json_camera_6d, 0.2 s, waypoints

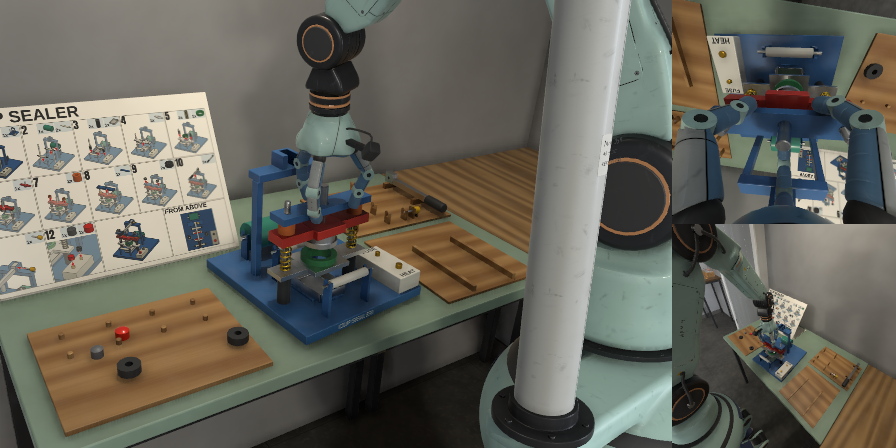R -15 -34 986, -4 87 49, -98 7 -20, 71, tips 0 -43 147, 38 22 146, -38 22 147. Base. Camera 571, 7 -90 -43
{"arm": {"position": [-0.015, -0.034, 0.986], "rotation": [0.209, 0.483, -0.850, -0.977, 0.071, -0.199], "gripper": 0.071, "thumb": [0.000, -0.043, 0.147], "index": [0.038, 0.022, 0.146], "middle": [-0.038, 0.022, 0.147]}, "base": [0.000, 0.000, 0.000]}

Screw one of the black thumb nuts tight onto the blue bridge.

{"arm": {"position": [-0.015, -0.041, 0.983], "rotation": [0.209, 0.483, -0.850, -0.977, 0.071, -0.199], "gripper": 0.070, "thumb": [0.000, -0.043, 0.147], "index": [0.037, 0.022, 0.146], "middle": [-0.037, 0.021, 0.147]}, "base": [0.000, 0.000, 0.000]}
